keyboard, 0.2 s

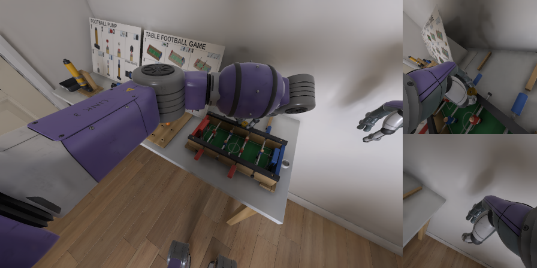R 488 307 250, 0 100 0, 50 0 87, 34, tips 15 22 124, 23 72 126, 6 72 126, -10 40 66. L 166 375 349, 0 100 0, 53 0 -85, 18, tips 16 -31 124, 23 -64 125, 6 -63 124, -10 -40 64. Base. Head 14 52. Camera 1237, 0 78 62, 100 0 0

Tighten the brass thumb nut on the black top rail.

R> x1 L> e4 x16 thumb 0 -3 -2 index 0 4 -1 middle -1 3 -1 ring 0 0 -1
